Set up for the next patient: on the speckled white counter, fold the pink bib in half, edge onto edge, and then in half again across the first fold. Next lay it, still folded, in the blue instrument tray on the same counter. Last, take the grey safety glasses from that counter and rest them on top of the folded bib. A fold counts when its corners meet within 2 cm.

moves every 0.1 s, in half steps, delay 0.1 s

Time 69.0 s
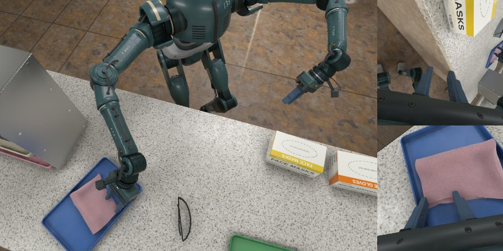C564 R430721282454578457433501574049e427662373 L592703375441575470433434466029e633655465

hold
R498516500
R498512500504500499496
R500512500
R501512498502500500496
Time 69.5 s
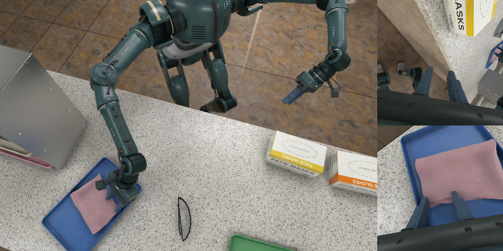C564 R430721282454578458433500574045e427662373 L592704375441575470433434466029e633655465

R501512498
R501512498
hold
hold
hold
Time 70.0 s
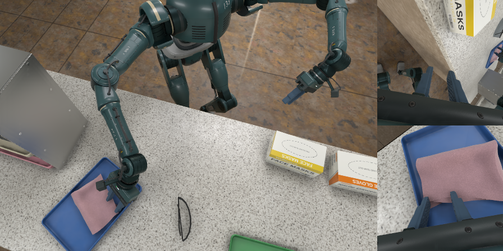C564 R430721282454578458433500574041e428663373 L592703375441575470433434466029e633655465

R501512498502498500497
R501510498
R501508498
R502504500
R502494501
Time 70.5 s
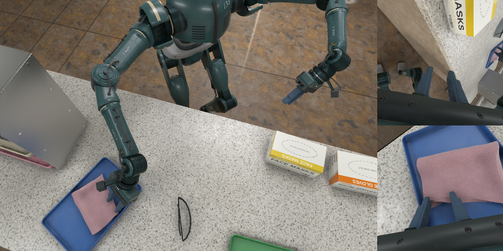C564 R431721282454578457433500574038e428663373 L592703375441575470433434466029e633655465

R505480503502500500503
R510466506502498500500
R516460507500494500513
R522462507498486500500
R528464506498478500517
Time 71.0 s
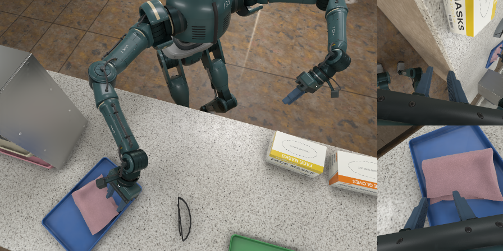C564 R433714283455578457430500572054e427660374 L592703375441575470433434466029e633655465

R530464507500474500500
R532464507500474500512
R530468505498478500500
R523476503498482500500
R513488501
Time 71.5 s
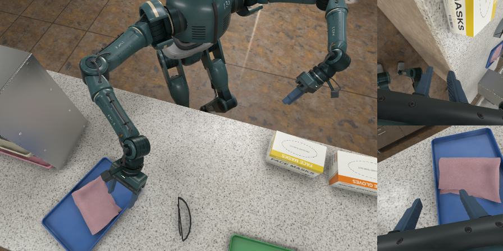C564 R441705285465577447417500556075e421657378 L592703375441575470433434466029e633655465

R504496501
R502500500500500500500
R500500500
R502500500500498500500
R514500497498494500500
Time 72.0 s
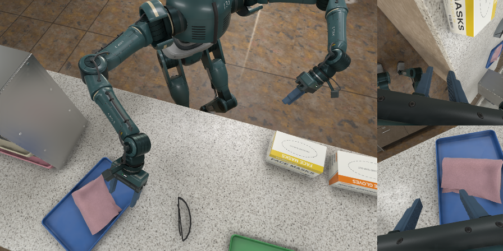C564 R442704285467577446415500552075e421657378 L592704375441575470433434466029e633655465

R529500493498490500500
R552500486496480501500
R572500481492472502500
R581502479490470502500
R584502480490468502500e525496486
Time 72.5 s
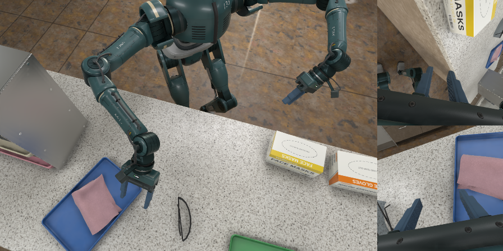C564 R455704282476574438407501537075e423657377 L592703375441575470433434466029e633655465

R584500480492468502500e526494488
R584498480492468500500e526498488
R586500480490468500500e528500487
R584500480490468502500
R584498480492468502500
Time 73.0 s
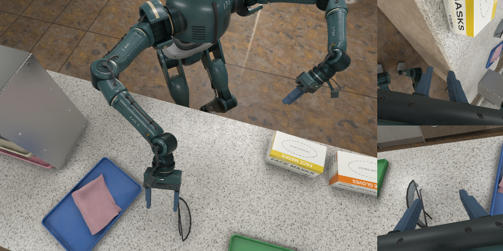C564 R476704277493569428401502511075e431656373 L592704375441575470433434466029e633655465

R578498482492470500500
R560500486494476499500
R541500492496484501500
R520500497496492501500
R506500499
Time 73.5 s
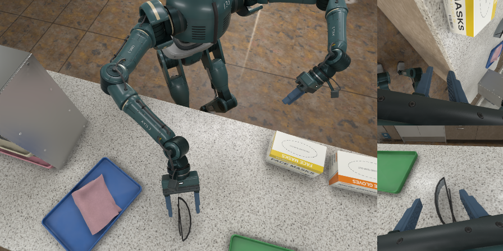C564 R494703273510564424401500487075e438658370 L592703375441575470433434466029e633655465

hold
hold
R498512492
R498526484
R500538482
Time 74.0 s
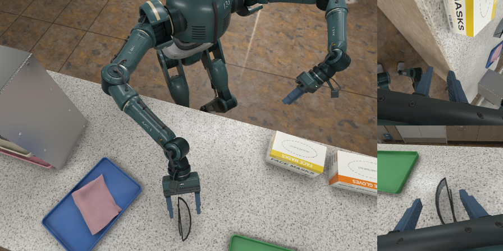C564 R494704272510564423401500487075e439658369 L592703375441575470433434466029e633655465

R500544484
R501544485
R502542489
R502538491
R501530494
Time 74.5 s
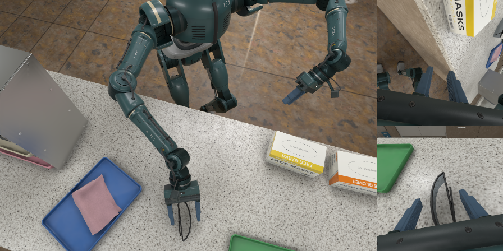C564 R494716268510564424401500487075e443664367 L592704375441575470433434466029e633655465

R499516496
hold
R500500500
R500500502502500500497
R500500500502500500497
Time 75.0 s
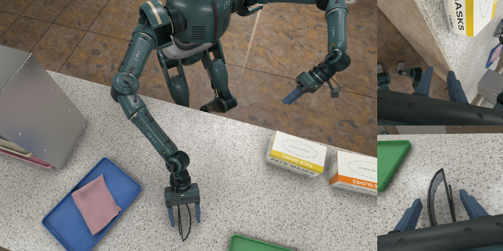C564 R494719267510564424401500487075e445666367 L592703375441575470433434466029e633655465

R500500500500500500497
R500500500498500500497
R500500500
R500500500500500500497
hold
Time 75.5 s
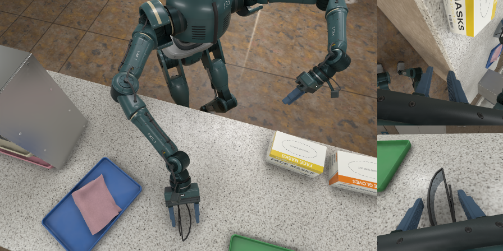C564 R494719267510564424401500487069e444666367 L592704375441575470433434466029e633655465

R500500500500500500497
hold
R500500500500500500497
hold
R500500500500500500497
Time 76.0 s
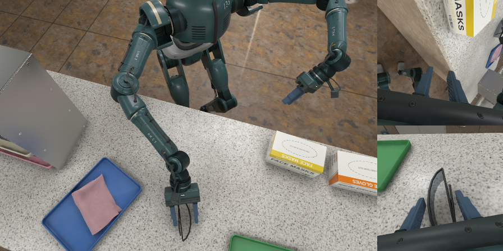C564 R494719267510564424401500487060e444666367 L592704375441575470433434466029e633655465

hold
R500500500500500500497
hold
R500500500500500500497
hold
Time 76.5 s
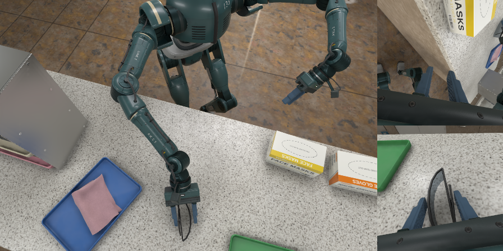C564 R494719267510564424401500487054e444666367 L592704375441575470433434466029e633655465

R500500500500500500497
hold
R500500500500500500497
hold
R500500500500500500497
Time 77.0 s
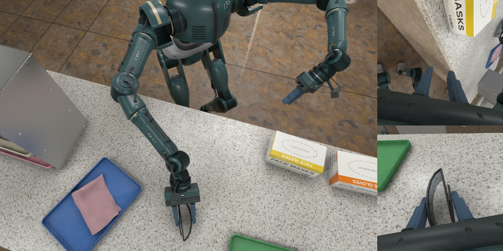C564 R494719267510564424401500487045e444666367 L592704375441575470433434466029e633655465

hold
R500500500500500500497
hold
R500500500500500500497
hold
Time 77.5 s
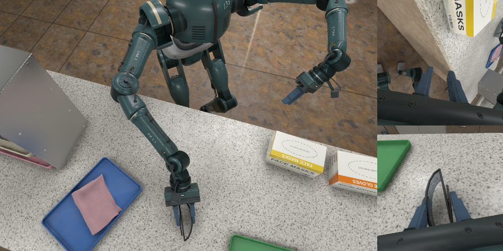C564 R494719267510564424401500487040e444666367 L592704375441575470433434466029e633655465

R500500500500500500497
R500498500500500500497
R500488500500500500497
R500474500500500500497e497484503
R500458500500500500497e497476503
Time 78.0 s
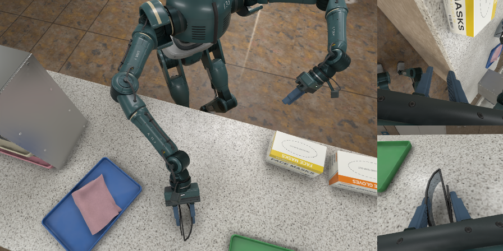C564 R494719267510564424401500487040e444666367 L592704375441575470433434466029e633655465

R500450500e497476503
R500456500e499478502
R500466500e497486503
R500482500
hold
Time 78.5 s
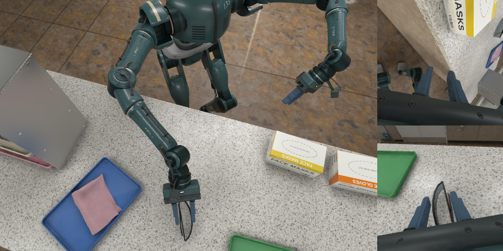C564 R494707267510564424401500487041e443660368 L592704375441575470433434466029e633655465

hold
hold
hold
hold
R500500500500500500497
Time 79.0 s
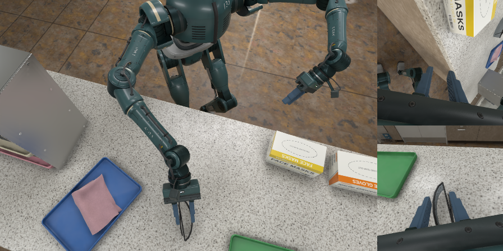C564 R494707267510564424401500487037e443660368 L592704375441575470433434466029e633655465

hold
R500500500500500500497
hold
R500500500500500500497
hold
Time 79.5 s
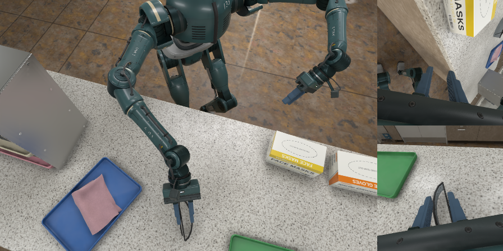C564 R494707267510564424401500487028e443660368 L592704375441575470433434466029e633655465

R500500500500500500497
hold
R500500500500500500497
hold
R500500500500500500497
